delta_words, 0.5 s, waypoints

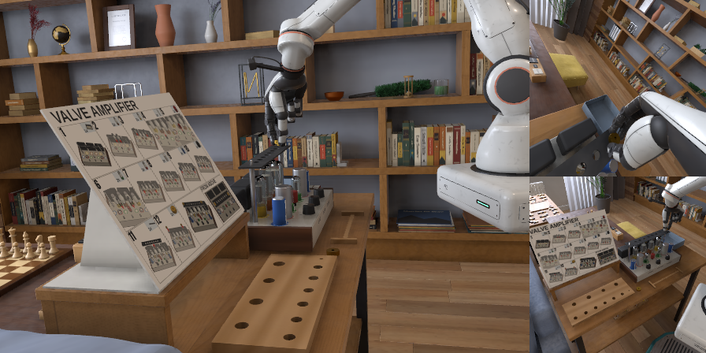R 30 186 1444, -1 100 0, -23 0 97, 16, tips 21 47 176, 34 84 178, 9 83 178, -14 61 80, -31 60 72. Base. Camera 1178, -1 20 98, 100 6 0

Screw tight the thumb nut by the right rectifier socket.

R left 1 up 1 away 1 cw 36 close 14t503528490i497485495m499488495r500500500l501499500 B500500500
